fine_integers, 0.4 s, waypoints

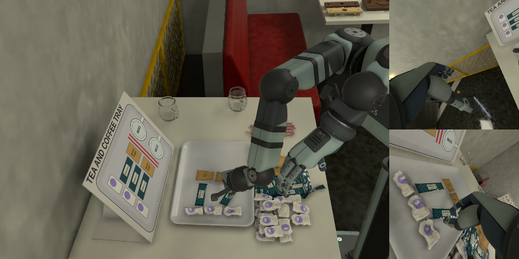R 471 -203 60, -1 -3 -100, -18 -98 3, 8, tips 13 25 105, 13 54 105, 5 37 62, -9 34 55. L 471 118 457, 0 0 -100, -100 0 0, 81, tips 13 10 103, 18 -89 104, 3 -89 105, -11 -90 102. Base. Camera 842 529 1065, -27 -70 -66, -91 41 -7
47062,-20251,5966,31015,-2777,-87,800,1268,2488,10450,1280,5416,10544,537,3681,6169,-863,3372,5525,47126,11758,45675,22204,-22203,-25,8060,1260,1028,10332,1776,-8899,10427,337,-8948,10526,-1057,-9013,10209,0,0,0

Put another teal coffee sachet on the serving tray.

46139,-19825,7385,31280,-2794,-35,800,1269,2482,10452,1219,5454,10537,532,3691,6178,-864,3371,5536,47106,11747,45683,22204,-22203,-19,8060,1259,1028,10332,1776,-8899,10427,337,-8948,10526,-1057,-9013,10209,-17,3,0
